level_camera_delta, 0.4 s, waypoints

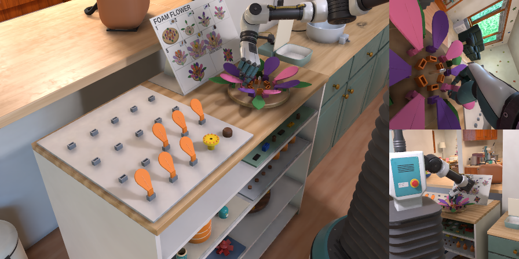R 163 714 1267, -40 89 -22, 31 -9 -95, 4, tips 15 34 124, 16 61 125, 7 45 63, -10 43 56, -22 42 51. Base. Camera 774, -1 59 81, 100 2 0

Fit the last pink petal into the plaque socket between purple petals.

R500504500501501504496t500507498i501492497m500500500r500500500l500500500 B500500500
